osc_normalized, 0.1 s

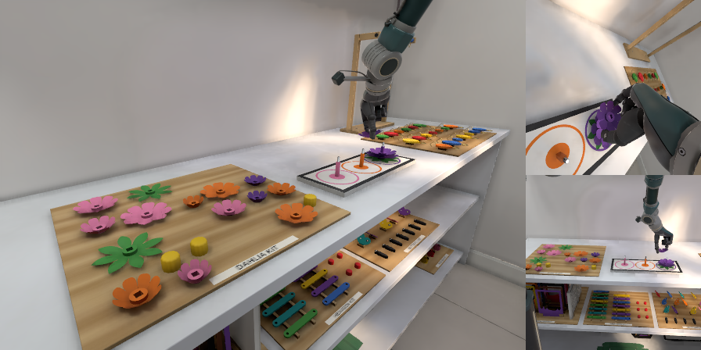R 302 -683 95, -15 -6 -99, 43 -90 -1, 35, tips 15 13 124, 15 82 126, 6 43 69, -10 41 61, -21 40 55. Base. Camera 100 158 261, 54 -77 -35, -82 -57 -2

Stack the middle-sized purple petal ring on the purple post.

[-0.038, -0.021, -0.005, 0.017, -0.053, 0.022, 0.58, 0.000, 0.000, 0.000, 0.000, 0.000, 0.000, 0.000, 0.000, 0.000, 0.000, 0.000, 0.000, 0.000, 0.000, 0.000, 0.000, 0.000, 0.000]
